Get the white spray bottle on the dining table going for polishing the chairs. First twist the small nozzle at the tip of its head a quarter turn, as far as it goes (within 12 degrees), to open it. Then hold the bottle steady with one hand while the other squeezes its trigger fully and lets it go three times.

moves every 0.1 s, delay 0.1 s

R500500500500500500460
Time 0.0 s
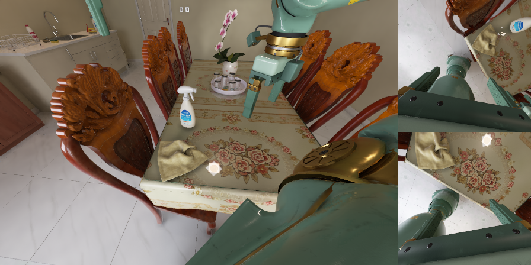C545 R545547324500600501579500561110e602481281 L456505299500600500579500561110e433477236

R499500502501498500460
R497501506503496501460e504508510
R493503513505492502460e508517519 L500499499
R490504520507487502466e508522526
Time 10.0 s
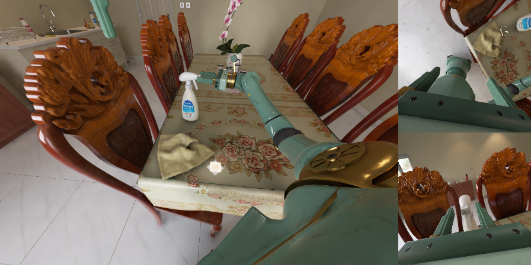C545 R504558402404501530530498595056e578579320 L462505292500600500579500561110e432474230

R501499499501500500540
R500499500500500500540
R500499500500500500540
R500500499500500500527
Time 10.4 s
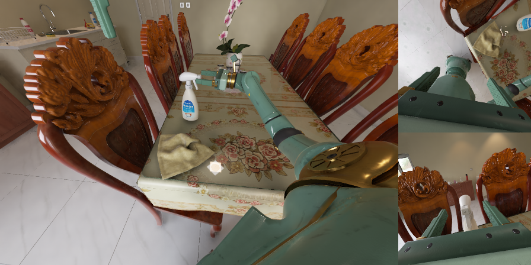C545 R504558403404500530530497595096e578579321 L462505292500600500579500561110e432474230

hold
hold
hold
R504499499
R510499497
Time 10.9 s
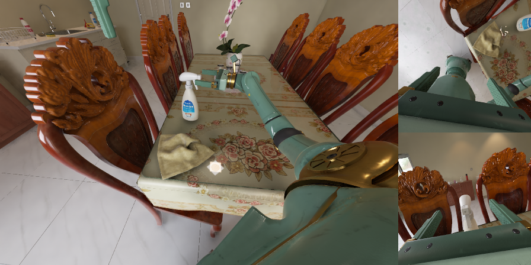C545 R505558402404500530530497595110e579579320 L462505292500600500579500561110e433474230

R517505494499500498500
R521514493498500496500
R521527493497500492500
R517540494496500487500
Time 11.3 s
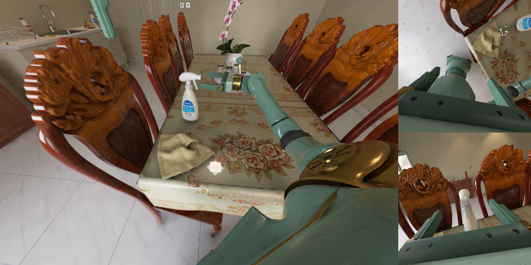C545 R513564400405507530530498595110e585579317 L462505292500600500579500561110e432474230

R508548496495500484500
R499548500494500484500
R489546503494500485500
R482542505495500486500
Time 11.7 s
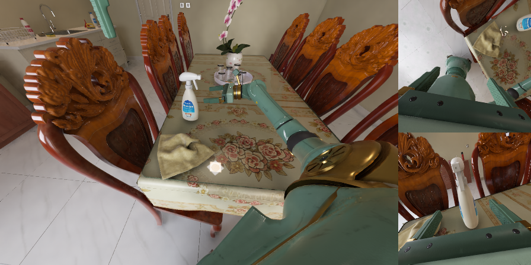C545 R513584399409530528529500596110e587578316 L462505292500600500579500561110e432474230

R482533505496500488500
R487523504497501491500
R493512502
R497504500499500498500
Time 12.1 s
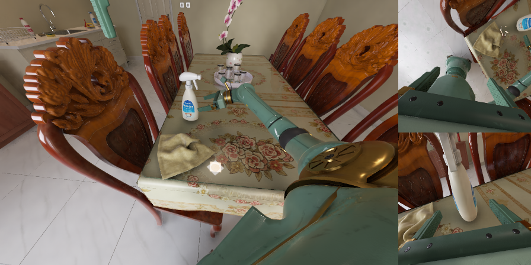C545 R507594401413542527530501595110e582578320 L462505292500600500579500561110e433474230

R500500500500500499500
hold
hold
R495501501
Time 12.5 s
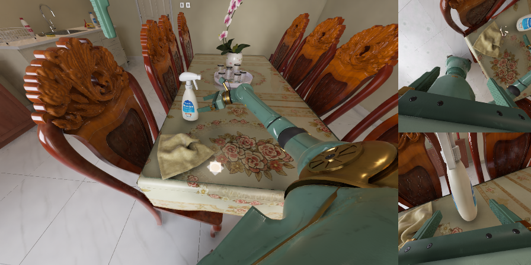C545 R507595401414543527530500595110e582578320 L462505292500600500579500561110e432474230

R489505503
R479510506
R472514508
R468515509
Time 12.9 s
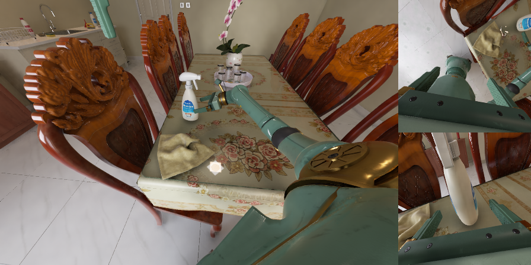C545 R499599404414543526529501596110e574579322 L462505292500600500579500561110e432474230

R470514509
R476511507
R484508505
R492503502
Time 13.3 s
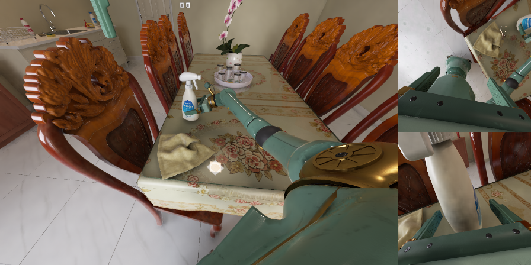C545 R489604407414543526529501596110e563580325 L462505292500600500579500561110e433474230

hold
hold
hold
R500500500500500500460 L500500499500500500474
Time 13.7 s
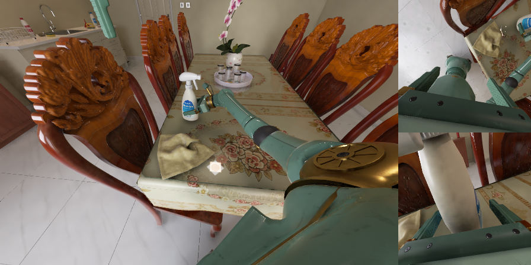C545 R489604407414543526529500596110e562580325 L462505292500600500579500561110e432474230

R500500500500500500460
R500499499500500500460
R500499499500500500460
R500499499500500500490
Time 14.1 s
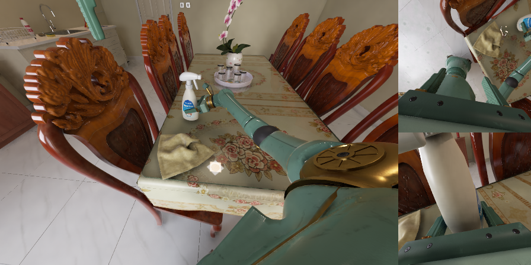C545 R489604407414543526529500596070e562580325 L461505292500600500579500561084e432474230

R500499500500500500490
R500495499500500500490 L501500501501500501500
R501487499 L502502505503501501500
R500474498 L503504510506503503500
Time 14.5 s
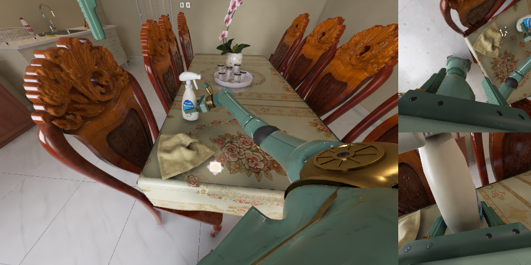C545 R489603407414544526530500596070e563580325 L462505293499600502579500561084e433474230

R499463496 L503507514509505504500
R497460488500498500500 L504509519512506506500
R495465479500495500500 L505511524515506506500
R492473471501493501500 L507511526517507507500
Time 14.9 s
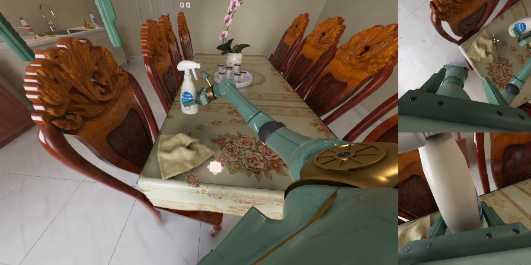C545 R487588403414544524527500596070e568576326 L464509302492598518584496554084e431476232

R489479466501492501500 L507512528517508507500
R488481462500492501500 L507512529518508507500
R489482461500491500500 L507511528518508507500
R489481461500491500500 L507511528518508508500
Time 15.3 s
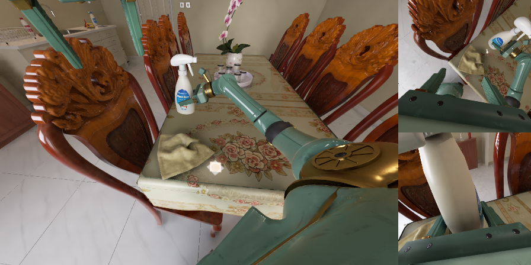C545 R482580389411543515517500599070e573576325 L467514313487590543590493543084e429479235

R489481462500491501500 L507511528518508508500
R489482462500492501500 L508511529518508508500
R489482462500492501500 L508510529518508507500
R489481462500492500500 L508510528518508507500
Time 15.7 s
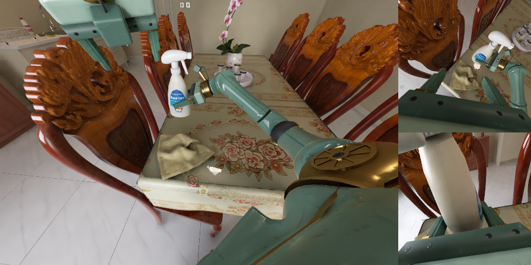C545 R477573374410543505506500600070e577574324 L471519326485574565595493531084e428482238

R489481462500491500500 L508510527518508508500
R489481462500491501500 L508510527518508508500
R489481463500492501500 L508509527518508508500e499515513
R490484467500493501500 L508508524516508507500
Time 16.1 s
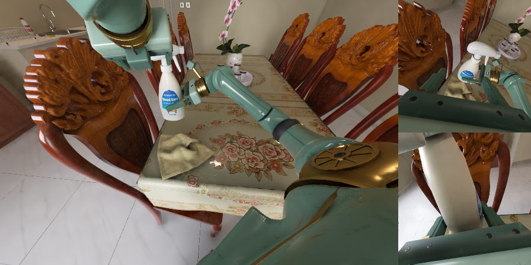C545 R472566359410543495494500600070e577572325 L474523337486554583598497518084e428487243

R493487474500494501500 L506507518512506505500
R496490482500496501500 L504503511508504503500
R498494491500498500500 L503501505504502502500
hold
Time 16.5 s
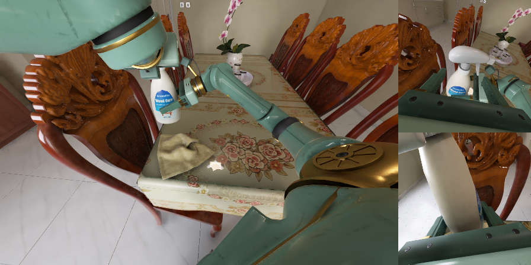C545 R470562351410543490489500599070e576571326 L477525343490543590599500511084e428491246

hold
hold
hold
hold
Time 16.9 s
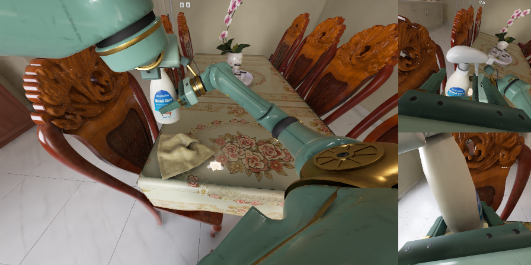C545 R469562351410543489488500599070e576571326 L477525343490543590599500511084e428491246

hold
L500499498
hold
hold
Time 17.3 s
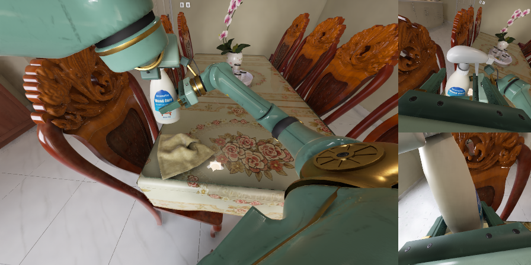C545 R469562351410543489488500599070e576571326 L477525342490543590599500511084e428490245

L500499499
hold
L500499500
L500501505
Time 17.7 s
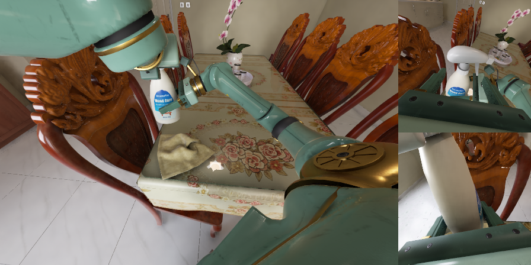C545 R469562351410543489488500599070e576571326 L477525342490543590599500511084e428490245

L500505513
L499509522501499500500
L498511527
L499510524
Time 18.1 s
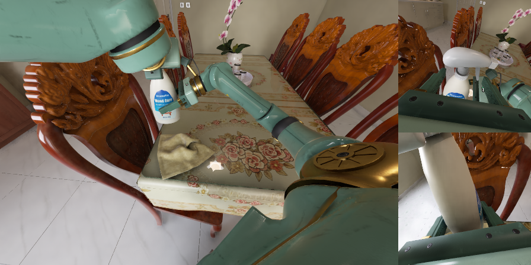C545 R469562351410543490489500599070e576571326 L476528351489542590599500512084e431495250

L499507517
L500503508
L500499502
hold
